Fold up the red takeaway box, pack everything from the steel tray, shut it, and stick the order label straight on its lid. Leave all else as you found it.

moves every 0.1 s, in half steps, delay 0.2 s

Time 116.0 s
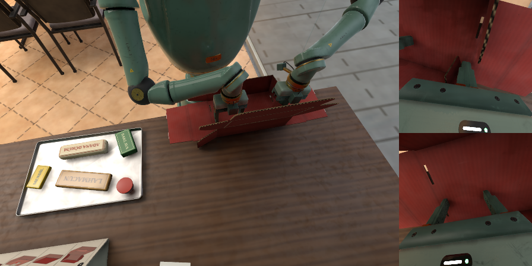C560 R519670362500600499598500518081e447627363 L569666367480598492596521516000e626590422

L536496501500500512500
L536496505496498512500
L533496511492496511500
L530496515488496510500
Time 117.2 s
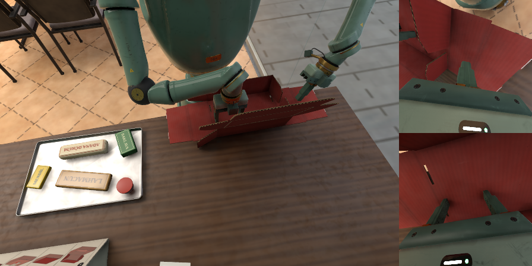C560 R519670362500600499598500518081e447627363 L587662379457586472587548515000e633577452

hold
hold
hold
hold
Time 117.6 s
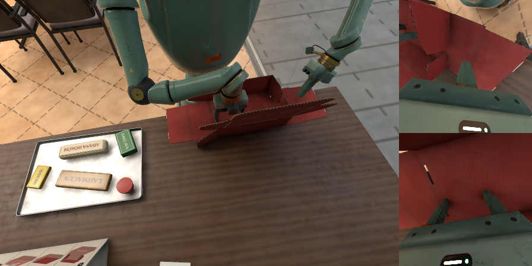C560 R519670362500600499598500518081e447627363 L588662381456584470585550515000e633575454

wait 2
Le497508510
hold
L500500502e496516514
Le496520516
Le494518515
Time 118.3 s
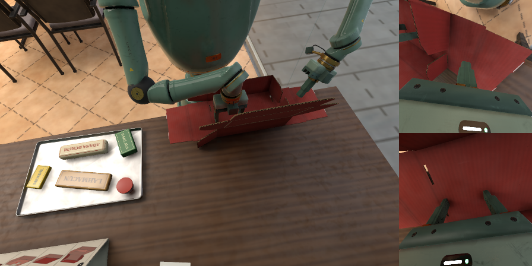C560 R519670362500600499598500518081e447626363 L588661381456584470585550515000e632578456

Le492516513
Le492520515
Le492524515
Le489528517
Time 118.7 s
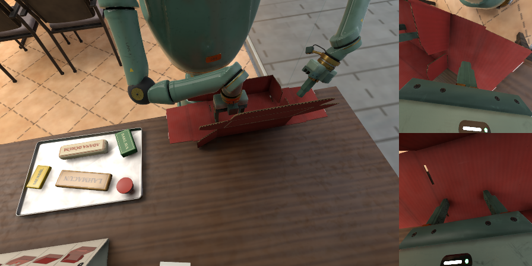C560 R519670362500600499598500518081e447626364 L588661381456584470585550515000e630582459

Le485532520
Le481538521
Le476544523
Le472550524
